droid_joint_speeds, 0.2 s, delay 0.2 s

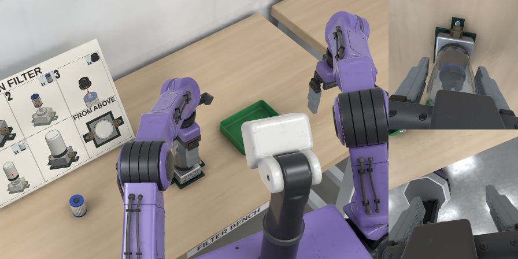R joints 169 -12 -28 106 41 -84 -8, 427 -367 256, 0 0 -100, 0 -100 0, 94. L joints 130 -18 26 66 11 -74 155, 553 -29 92, 0 0 -100, 98 18 0, 71. Torso joints 656. Base. Camera -369 321 1300, 61 -25 -75, -40 -92 -2

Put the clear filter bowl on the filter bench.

[0.01, 0.00, 0.00, -0.01, 0.00, -0.02, 0.01, 0.00, -0.11, 0.24, 0.35, 0.01, -0.49, -0.09, -1.53, 0.25, -0.005, 0.000, 0.000, 0.00]
